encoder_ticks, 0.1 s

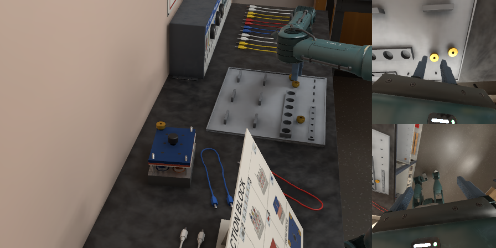R joints 107 40 -69 106 -67 116 -107, 382 -165 327, 0 0 -100, 0 -100 0, 110. L joints 82 30 -87 71 84 -86 83, 564 183 54, 0 0 -100, 66 -75 0, 34. Torso joints 406. Base. Camera -882 1143 889, 79 -31 -52, -35 -94 2
3261,2507,1257,3250,1282,3363,830,110,2979,2388,1058,2856,3002,1064,2988,34,406,0,0,2048

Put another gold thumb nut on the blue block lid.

3261,2507,1257,3250,1282,3363,830,110,2961,2381,1055,2845,2991,1081,2984,34,406,0,0,2048
